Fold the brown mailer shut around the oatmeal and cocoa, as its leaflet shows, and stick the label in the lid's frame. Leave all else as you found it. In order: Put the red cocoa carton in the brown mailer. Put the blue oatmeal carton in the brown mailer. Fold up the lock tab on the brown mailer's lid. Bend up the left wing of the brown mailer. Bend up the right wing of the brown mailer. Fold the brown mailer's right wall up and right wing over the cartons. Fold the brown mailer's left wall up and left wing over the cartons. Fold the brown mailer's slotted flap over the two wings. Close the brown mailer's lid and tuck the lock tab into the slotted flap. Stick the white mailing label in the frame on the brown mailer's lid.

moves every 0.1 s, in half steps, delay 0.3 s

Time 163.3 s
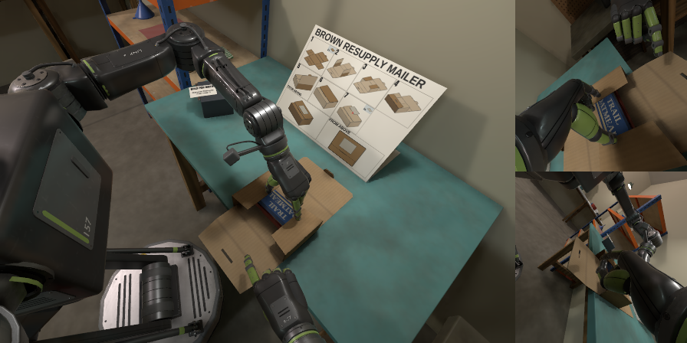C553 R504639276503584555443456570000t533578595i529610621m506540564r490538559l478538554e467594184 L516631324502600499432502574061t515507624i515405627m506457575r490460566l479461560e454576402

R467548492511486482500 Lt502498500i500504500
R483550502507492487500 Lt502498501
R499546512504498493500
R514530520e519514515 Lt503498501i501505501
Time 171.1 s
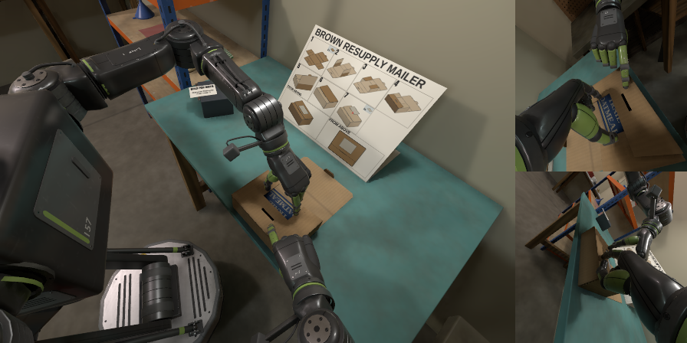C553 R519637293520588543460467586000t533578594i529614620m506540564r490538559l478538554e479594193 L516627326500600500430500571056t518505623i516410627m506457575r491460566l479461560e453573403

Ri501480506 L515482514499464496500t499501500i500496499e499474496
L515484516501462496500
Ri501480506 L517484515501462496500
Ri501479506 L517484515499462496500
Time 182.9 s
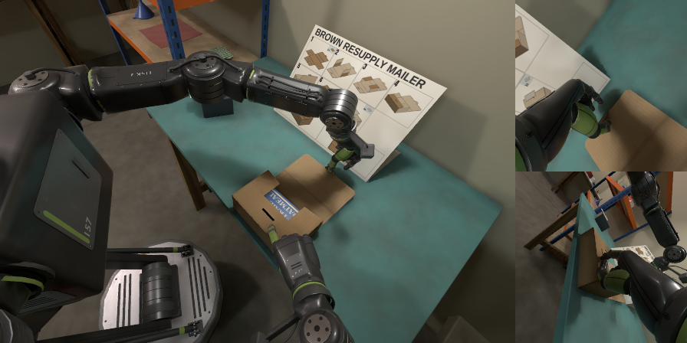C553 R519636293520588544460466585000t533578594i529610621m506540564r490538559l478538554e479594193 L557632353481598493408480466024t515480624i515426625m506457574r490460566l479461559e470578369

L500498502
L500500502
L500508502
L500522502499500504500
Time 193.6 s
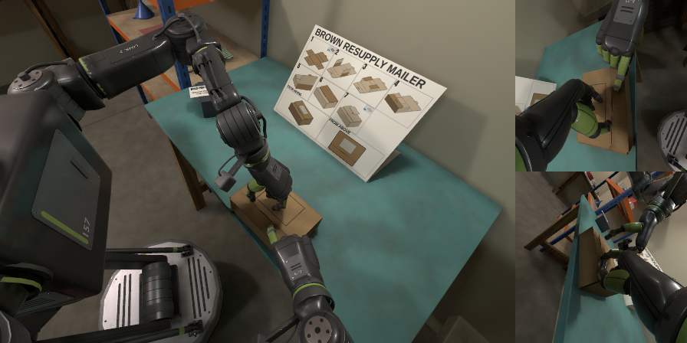C553 R518636293519587545459466585000t533578594i529610621m506540564r490538559l478538554e479594193 L504625321481598507407479530025t515480624i516424626m506456574r490460566l479461559e458567396

hold
Ri498474506
hold
hold
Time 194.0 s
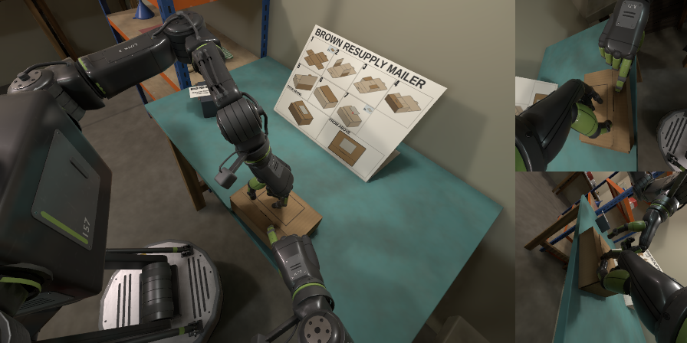C553 R518636293519587545459466585000t533578594i529610621m506540564r490538559l478538554e479594193 L504623321480598507407479530024t515480624i515426625m506456574r490460566l479461559e458567395

L503502505
L505502505
hold
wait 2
L488498516498500493500e485492519
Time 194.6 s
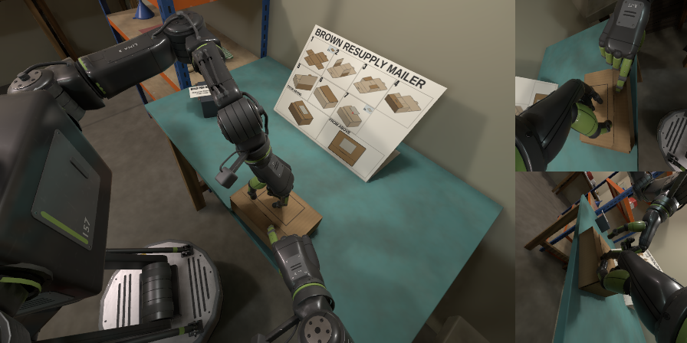C553 R518636293519587545459466585000t533578594i529610621m506540564r490538559l478538554e479594193 L504623322480598507407479530024t515480624i515426625m506456574r490460566l479461559e458567396

L470496530495500486500
L452492546493498480500
L440492553490498473500
L435500554489500469500
L436510550489500469500
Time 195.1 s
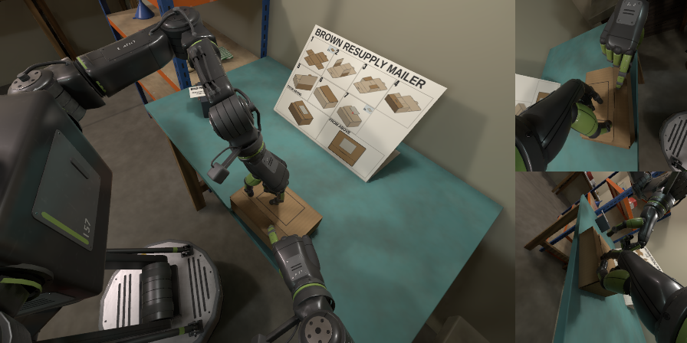C553 R518636293519587545459466585000t533578594i529610621m506540564r490538559l478538554e479595194 L500623326488599504406487530024t515480624i515426625m506456574r490460566l479461559e451566404

Ri498474505 L441518545489500469500
L457520533492500475500
L481512518
L499504506
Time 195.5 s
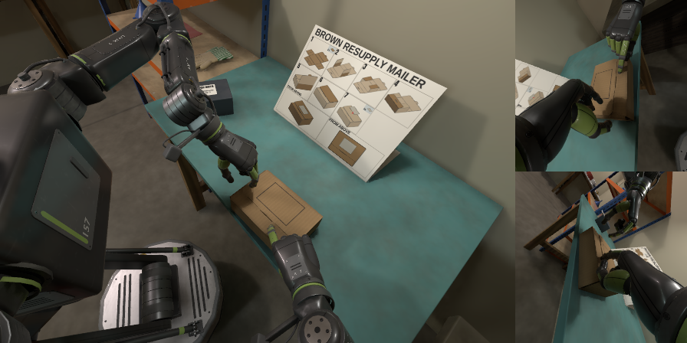C553 R518636293519587545459466585000t533578594i529610622m506540564r490538559l478538554e479595193 L486623336512599497405513529024t515480624i515426625m506456574r490460566l479461559e433574421

hold
L504500501500500500500
Ri498475505
hold
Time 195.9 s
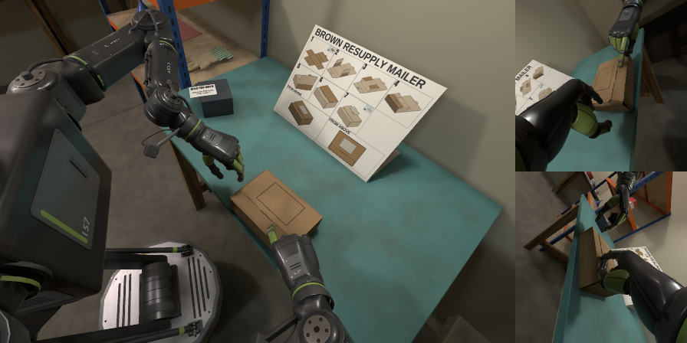C553 R518636293520587545459466585000t533578594i528609622m506540564r490538559l478538554e479595193 L482625339520598494407521529024t515480624i515426625m506456574r490460566l479461559e428577423

L505502503500502502500
L506502508500508502500
L507504514500516502500e469490515
Ri499476505 L507508520501526502500
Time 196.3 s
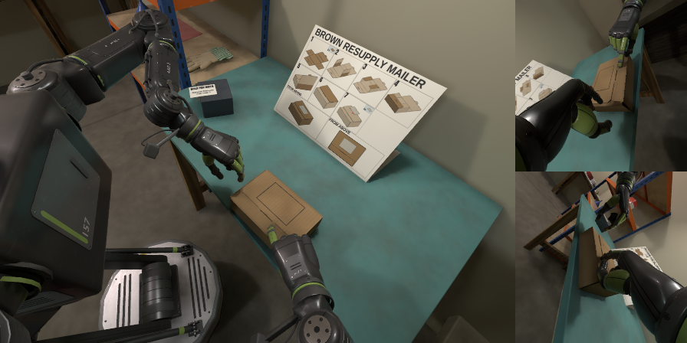C553 R518636293520587545459466585000t533578594i528609622m506540564r490538559l478538554e479595193 L482625339521598494407521529024t515480624i515426625m506456574r490460566l479461559e428577424

L510508525501532502500
L512506528501534504500
L512508526501534504500
Ri499476504 L513516522500528502500
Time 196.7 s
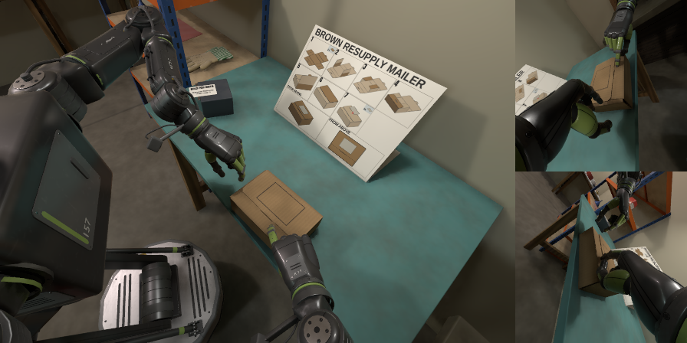C553 R518636293520587545459466585000t533578594i528609622m506540564r490538559l478538554e479595193 L483627342518598492412519543024t515480624i515426625m506456574r490460566l479461559e420575427

L514526518500522500500
L512534509500512500500
L513536499
L515524491e522504493
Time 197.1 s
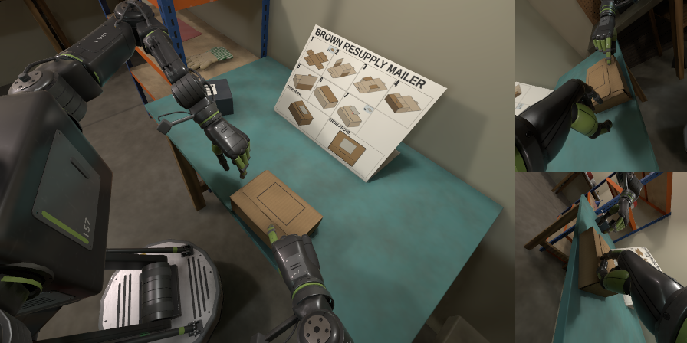C553 R518636293520587545459466585000t533578594i528610621m506540564r490538559l478538554e479595193 L485629347513598489424517562024t515480624i515426625m506456574r490460566l479461559e416574428

Ri499475505 L515510489
L515502489
Ri499475505 L512502493
Li500495501
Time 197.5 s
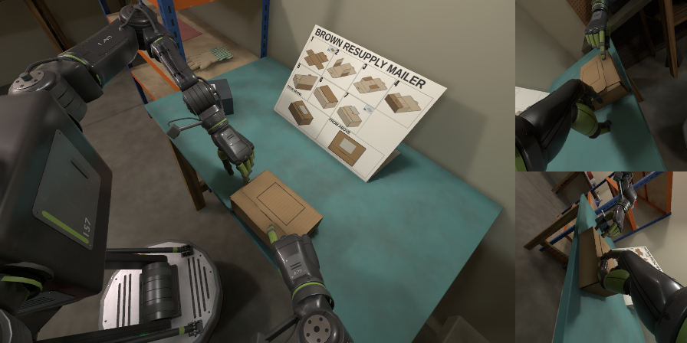C553 R518636293520587544459466585000t533578594i528610621m506540564r490538559l478538554e479594193 L487635346513598488426518565023t515480624i515427625m506456574r490460566l479461559e420575427

Li500492501
L499502504i500491502
L494500509i499490501
Ri499475506 L491498512i499491501
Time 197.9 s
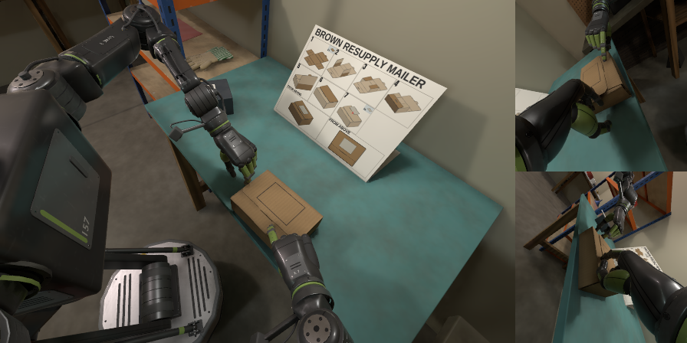C553 R518636293520587545460466585000t533578594i528609621m506540564r490538559l478538554e479594193 L488635345514598488426518565021t515480624i515432625m506456574r490460566l479461559e421575427

L493498513
L496500509i500501500
Li500504499
Li500505499
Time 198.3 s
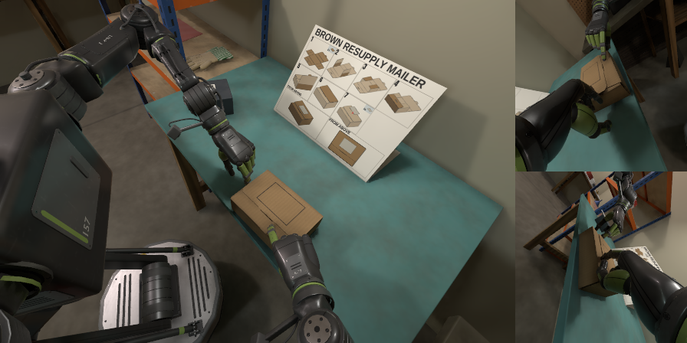C553 R518636293520587545460466585000t533578594i529610621m506540564r490538559l478538554e479594193 L486635347513598488426518565026t515480624i515422626m506456574r490460566l479461559e418575428

Ri500475505 L504500501
hold
hold
R504526499 L499492504500498500500
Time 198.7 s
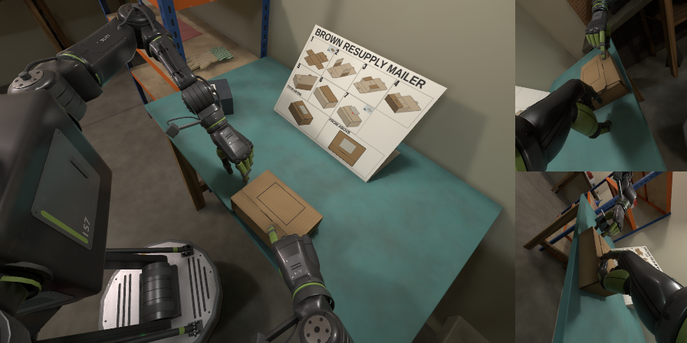C553 R518636293520587545460466585000t533578594i529610622m506540564r490538559l478538554e479594193 L486635348513598488426518565024t515480624i515425625m506456574r490460566l479461559e417575428

R502520500 L496482507498494500500
R502512500i499475505 L492470515497490497500
R502504499 L490462524496486493500
R503496497 L492464539495482488500
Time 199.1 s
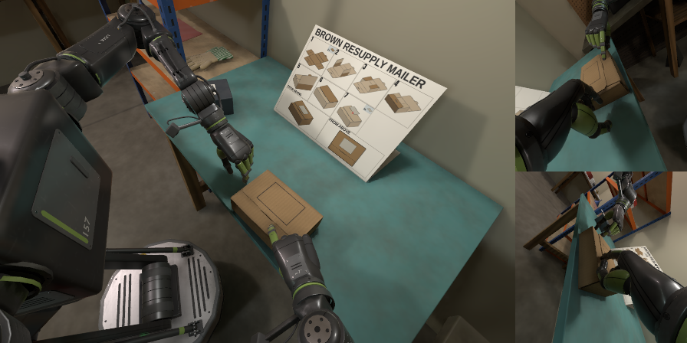C553 R519636293520587544460466585000t533578594i529609622m506540564r490538559l478538554e479594194 L485633348513598489425518564024t515480624i515426625m506456574r490460566l479461559e416575428

R504486493 L499468553494480482500
R514476485492502500500i498482502 L506474565493480478500
R528468478492502506500 L509480572492480473500
R553470478491502518500i500503499e525482525 L510482575492480473500
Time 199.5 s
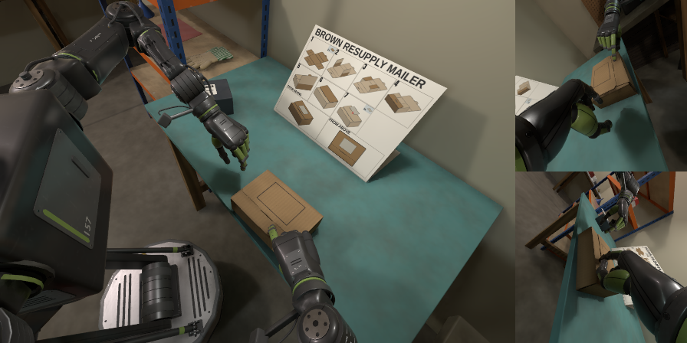C553 R519634294521588542460469586000t533578594i529599625m506540564r490538559l478538554e479592193 L484626355522597487420526554024t515480624i515426625m506456574r490460566l479461559e402576431

R578476478489504526500i501515498e542484547 L510484577492480473500
R590480479488506530500i501516498e552490566 L510484577493480471500
R587482482490506531500i500512498e550490574 L505484571493480471500
R561486486492504523500i500511497 L497486555494482476500
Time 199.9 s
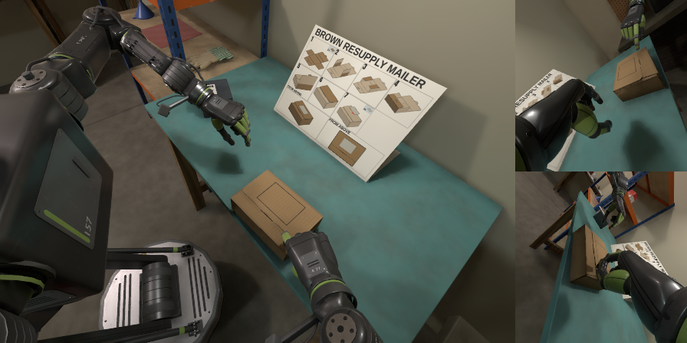C553 R528628289512592537465470588000t533578594i528589626m506540564r490538559l478538554e485589199 L487621371543589486419544539024t515480624i515426625m506456574r490460566l479461559e385580432

R535492490495502513500 L490490539495486480500
R522494493496502507500 L486488532494486482500
R512496495497502503500 L483488529494486482500
L481486528495484480500
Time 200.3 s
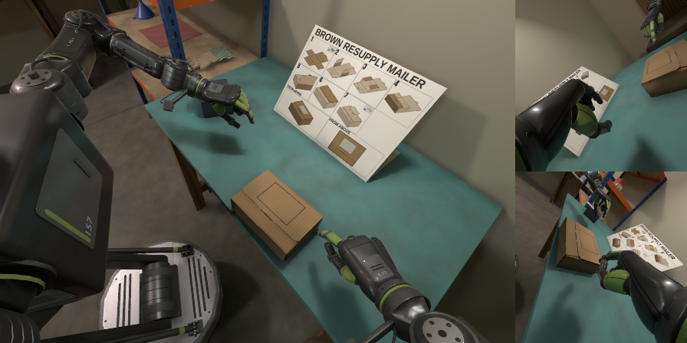C553 R543625285494595531474468591000t533578594i529607623m506540564r490538559l478538554e493587212 L489618385561579489425561525024t515480624i515426625m506456574r490460566l479461559e374581430

L478484530494484476500
Re498500500 L473484533492482473500e459518484
L473484533492482473500
L476484531494482474500
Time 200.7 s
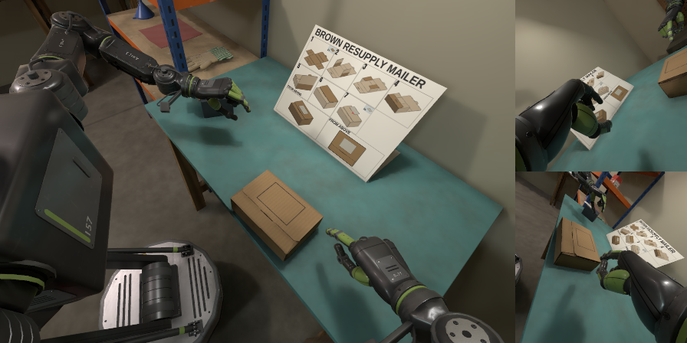C553 R545625285492595530476469592000t533578594i529610622m506540564r490538559l478538554e494587214 L485615393573568494433573514024t515480624i515426625m506456574r490460566l479461559e365582427

L479486526495484478500
L484490517496490484500e495494497
L490494508498494491500
hold
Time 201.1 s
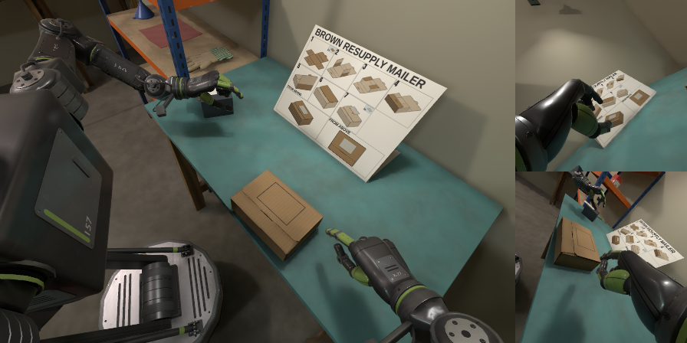C553 R545625285492595530476469592000t533578594i529610622m506540564r490538559l478538554e494587214 L480612400585552501448585501024t515480624i515426625m506456574r490460566l479461559e358585424

L498496500
hold
hold
hold
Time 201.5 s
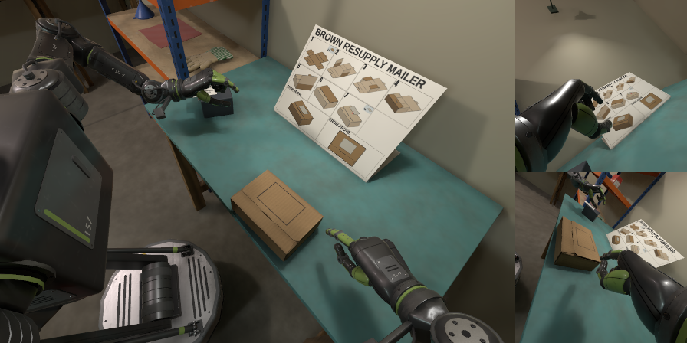C553 R545625285492595530476469592000t533578594i529610622m506540564r490538559l478538554e494587214 L479610402588548504452588498024t515480624i515426625m506456574r490460566l479461559e358584424

hold
R499498498 L497496497
R497498495 L497496495
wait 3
B497503505
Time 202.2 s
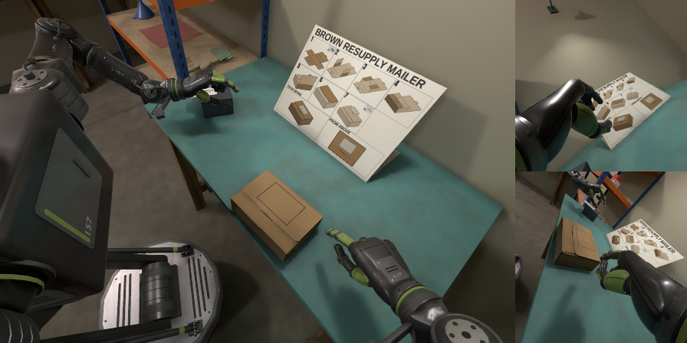C553 R545625284492595530476469592000t533578594i529610622m506540564r490538559l478538554e494587213 L479610402588548504452588498024t515480624i515426625m506456574r490460566l479461559e358584424

B488510518
B475519535
R488490505 L486498505499500498500 B465526548
B461530554
